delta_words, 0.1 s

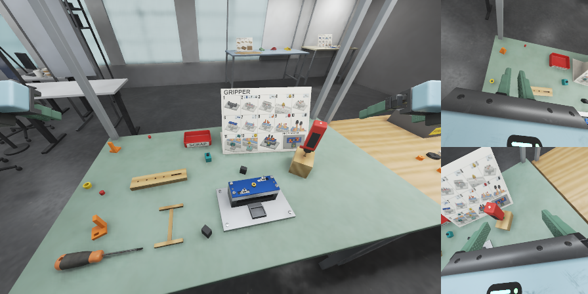R 423 175 327, 10 70 71, 99 0 -15, 110. L -422 174 326, -11 70 71, 99 0 15, 16. Base. Head 0 40. Camera 490, 0 64 76, 100 0 0

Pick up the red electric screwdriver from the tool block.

R right 1 L right 1 B500500500 E501500
